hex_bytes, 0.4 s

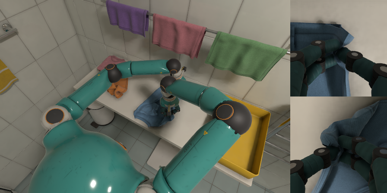R 114 747 459, 12 99 1, -99 12 7, 0, tips 0 -7 143, 12 6 146, -12 5 145. L 201 758 627, 34 93 14, 75 -18 -63, 0, tips 0 6 144, 12 -7 145, -12 -7 145. Base. Camera 1667, -2 79 61, 100 2 0

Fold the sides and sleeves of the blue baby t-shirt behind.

7349257B588F7F3921FEE8008008008008008008008008008027617D77778247D8FF6800800800800800800800800800800800800
